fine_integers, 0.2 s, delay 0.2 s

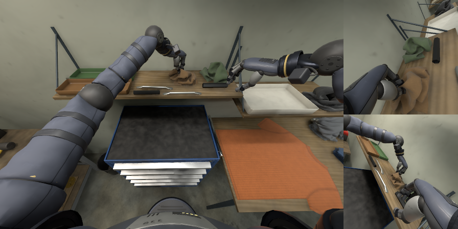R 507 -241 1391, 26 23 -94, 72 61 34, 26, tips 15 26 124, 21 67 126, 4 67 125, -13 68 122, -27 70 109. L 718 -44 1338, 11 -12 -99, -65 74 -16, 0, tips 14 -41 125, 21 -52 126, 4 -51 126, -13 -47 121, -28 -49 109. Base. Head 0 49. Camera 129 0 1647, 66 0 -75, 0 -100 0
50683,-24115,139103,12441,26846,4795,2600,1476,2615,12420,2079,6705,12564,399,6726,12483,-1256,6802,12179,-2746,6982,10942,71797,-4437,133775,-10868,28758,-2326,0,1400,-4087,12520,2149,-5211,12620,416,-5141,12573,-1276,-4686,12116,-2790,-4889,10933,0,0,0,10,8488

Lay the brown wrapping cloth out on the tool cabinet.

50660,-24110,139112,12440,26845,4794,2575,1460,2629,12431,2077,6700,12492,398,6666,12450,-1258,6796,12182,-2736,6998,10946,71653,-4558,138243,-10866,28556,-2903,0,1767,-6607,11455,1955,-3760,12032,464,-4452,12217,-1272,-4764,12109,-2783,-4884,10933,1,0,-4,10,8477
